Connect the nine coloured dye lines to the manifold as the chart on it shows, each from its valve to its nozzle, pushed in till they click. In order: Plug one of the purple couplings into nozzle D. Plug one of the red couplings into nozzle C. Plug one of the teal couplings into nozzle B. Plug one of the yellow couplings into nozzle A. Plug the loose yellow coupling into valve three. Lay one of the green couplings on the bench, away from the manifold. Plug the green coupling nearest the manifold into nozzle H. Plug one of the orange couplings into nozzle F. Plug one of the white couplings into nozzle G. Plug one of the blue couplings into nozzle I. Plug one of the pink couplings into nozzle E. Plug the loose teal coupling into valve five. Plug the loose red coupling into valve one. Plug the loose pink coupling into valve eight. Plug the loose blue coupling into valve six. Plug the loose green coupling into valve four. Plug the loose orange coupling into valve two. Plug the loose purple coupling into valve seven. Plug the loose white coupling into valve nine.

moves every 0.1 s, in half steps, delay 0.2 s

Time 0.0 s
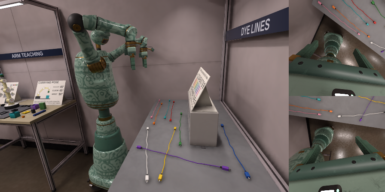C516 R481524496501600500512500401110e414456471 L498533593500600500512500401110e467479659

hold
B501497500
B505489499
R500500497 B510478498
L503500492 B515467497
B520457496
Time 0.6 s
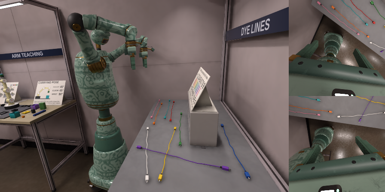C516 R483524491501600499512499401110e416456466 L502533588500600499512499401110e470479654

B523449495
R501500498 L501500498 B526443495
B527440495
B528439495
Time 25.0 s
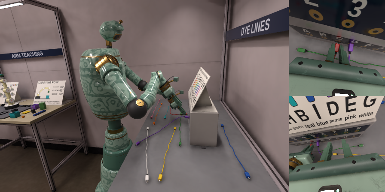C516 R550582469561578489482500402030e487562413 L568616512560579486477500403013e492571578

L515498496
L516498495
R501500498 L519498494
L519498494
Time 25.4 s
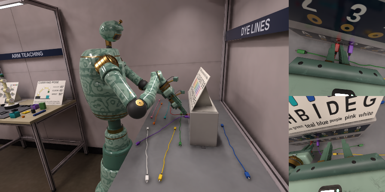C516 R550581469562578489482500402030e487562413 L569616511559580486477500403013e493570576

L501500498500500500500
L501500498500500497500
hold
hold
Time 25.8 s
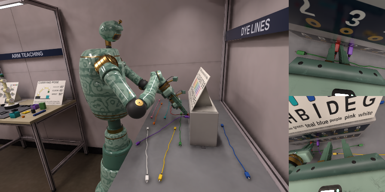C516 R550582469562578489482500402030e487562413 L570616511559580487477501403013e493570576

hold
hold
L500500500500500500500
hold
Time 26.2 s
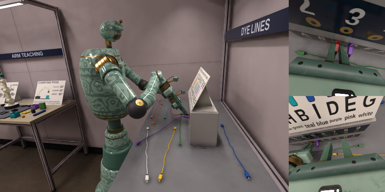C516 R550582469561578489482500402030e487562413 L570616511559579487477501403013e493570576

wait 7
L500500500500500500517
hold
hold
hold
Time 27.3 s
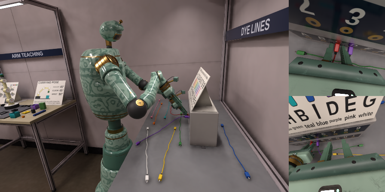C516 R550582469561578489482500402030e487562413 L570616511559579487477501403030e493570576

L492486501498500499500
L479464504498502499500
L470456510498510499500
L466466512500522500500
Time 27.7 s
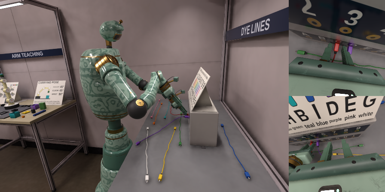C516 R550582469561578489482500402030e487562413 L567612512560579485476500403030e492571578

L468482516500532500500
L471496516500538500500
L471506516500538500500
L472506514500538500500
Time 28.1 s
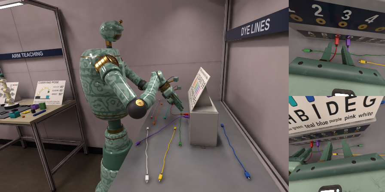C516 R550582469561578489482500402030e487562413 L561608514556578474458500409030e490572589

L474506515499538502500
L474506515499538502500
L474506515500538500500
L474506515500538500500
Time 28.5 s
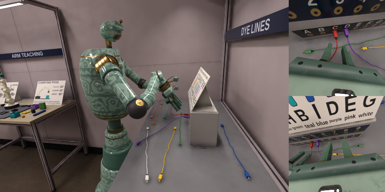C516 R550582469561578489482500402030e487562413 L555610518546578458432500426030e490570600

L472506517499538502500
L472506517499538502500
L472506517500540500500e505476536
L472506517500538500500
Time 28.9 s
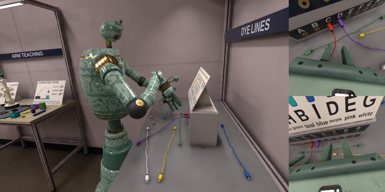C516 R550582469561578489482500402030e487562413 L549612521533578447415500448030e489567609

L472506517500538500500
L470506517499538502500
L470504517500538500500
L471504518500538500500
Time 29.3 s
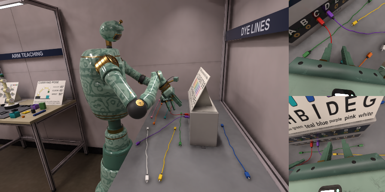C516 R550582469561578489482500402030e487562413 L544613524519578441405501470030e490563615

L471506518500538500500
L470506520500538500500
L470506520502538501500
L472506521502538501500
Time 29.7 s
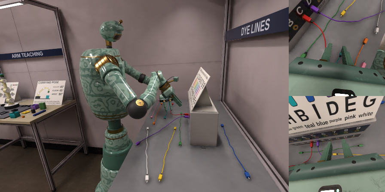C516 R550582469561578489482500402030e487562413 L537614529501578438400501500030e490561617

L474504518500534500500
L479504514499526502500
L487502508499518502500
hold
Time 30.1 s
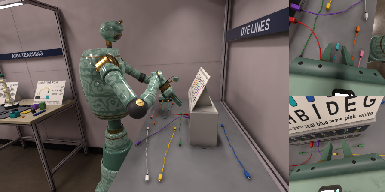C516 R550582469561578489482500402030e487562413 L533615532487578439402501522030e490561618

hold
hold
L498516496503498500500
L497532490
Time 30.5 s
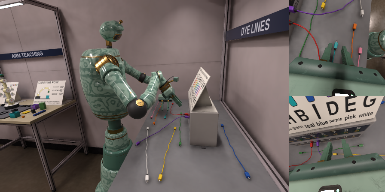C516 R550582469561578489482500402030e487562413 L532615533485578439403501524030e490561617

L494548485502498501500
L495554484502496501500
L495546486
L497530490
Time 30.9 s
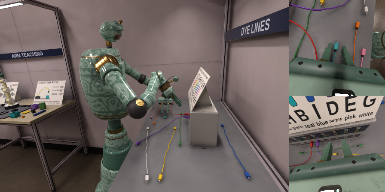C516 R550582469561578489482500402030e487562413 L532624530486579440403500522030e490565613

L498516496
hold
hold
hold
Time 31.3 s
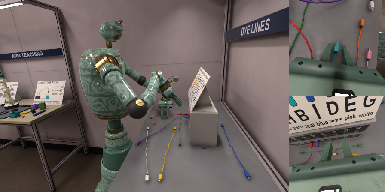C516 R550582469561578489482500402030e487562413 L531629528487579440402500522030e489567611

hold
L500498500500500500470
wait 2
L498500499
L502486504500496500500
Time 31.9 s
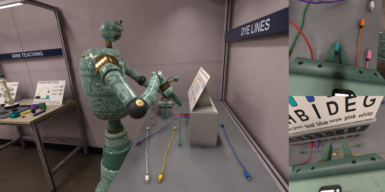C516 R550582469561578489482500402030e487562413 L531628529486579440402500522013e489566611

L505460514500490500500
L512448517501480498500
L517458510500470500500
L523472500500464500500
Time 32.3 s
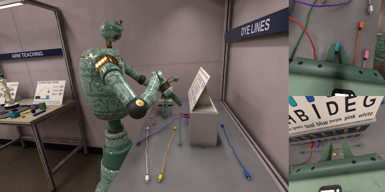C516 R550582469561578489482500402030e487562413 L533622531492579440401500514013e489564616

R500500500 L526482495500460500500
L527490490498460499500
L526492492498460499500
L524492491500460500500
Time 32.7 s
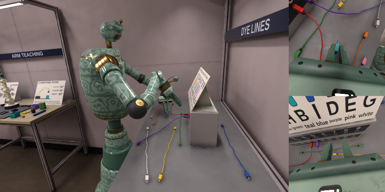C516 R550582469561578489482500402030e487562413 L538618530508579440401500487013e487563618

L524492491501460498500
L526492492501460498500
L526492492500460500500
L525492494498460499500
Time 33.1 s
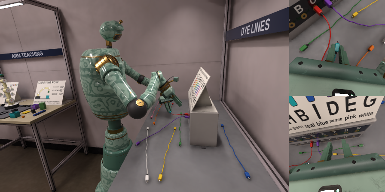C516 R550582469561578489482500402030e487562413 L544616528527579446410500456013e487565617

L525494494500460497500
L525492494501460498500
L524492495500460500500
L524492495500460500500
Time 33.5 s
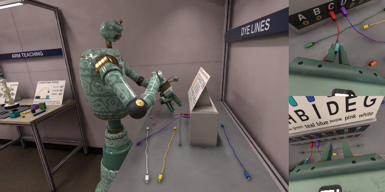C516 R550582469561578489482500402030e487562413 L549615527540579454424500435013e486569612

L522492494501460498500
L522492494501460498500
L524492495501460498500
L529498494500460500500
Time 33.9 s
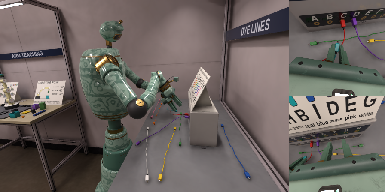C516 R550582469561578489482500402030e487562413 L555613526553579469449500414013e485573604

L543506492500460500500
L549514491501466498500
L546516492501476498500
L532512494501486498500
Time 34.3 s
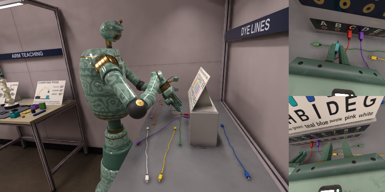C516 R550582469561578489482500402030e487562413 L562615524559579483471500404013e487575592

L514504498
hold
hold
hold
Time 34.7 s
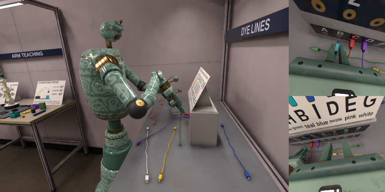C516 R550582469561578489482500402030e487562413 L567616524560579487477501403013e488575588

L501500498
L505500496
L511500496
L511500496
L511500496
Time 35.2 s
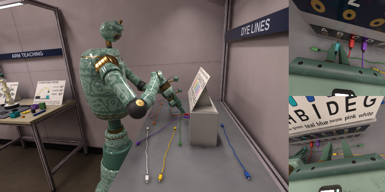C516 R550582469561578489482500402030e487562413 L568616523560579487477501403013e489574587

L510498497
L511498498
L511498498
L511498496
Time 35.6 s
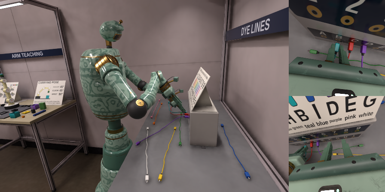C516 R550582469561578489482500402030e487562413 L570617522560579487477501403013e490573585

L514498495
L516500495
L516500495
L518500496
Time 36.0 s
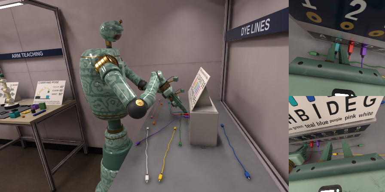C516 R550581469562578489482500402030e487562413 L572616522559579487477501403013e491572584

L519500494
L501500498498500499500
hold
hold
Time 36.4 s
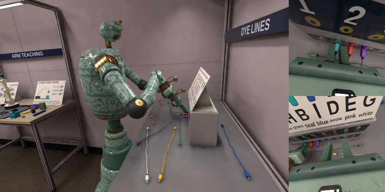C516 R550581469562578489482500402030e487562413 L572617522559580487477501403013e492571583

hold
hold
hold
L501500498500500500500
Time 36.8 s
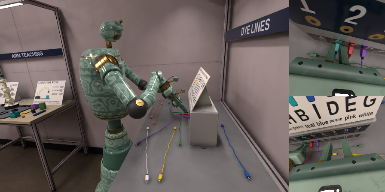C516 R550582469562578489482500402030e487562413 L572617522560579487477501403013e492572583

hold
hold
hold
L500500500500500500517
hold
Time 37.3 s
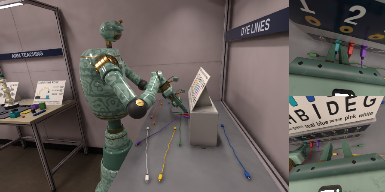C516 R550582469562578489482500402030e487562413 L572617522559579487477501403013e492572583

hold
L500500500
R499500502500498500500 L496492502
R498508503500488500500 L484472505498502499500
R495516506500478500500 L471452516498506499500
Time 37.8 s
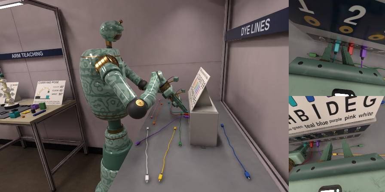C516 R550582469561578489482500402030e487562413 L572617522559579487477501403030e492572583

R493524510500470500500 L461446538498516499500
R493528512500464500500 L457448560500526500500
R493530512500462500500 L459456574500534500500
R493528512500460500500 L461464578502536501500
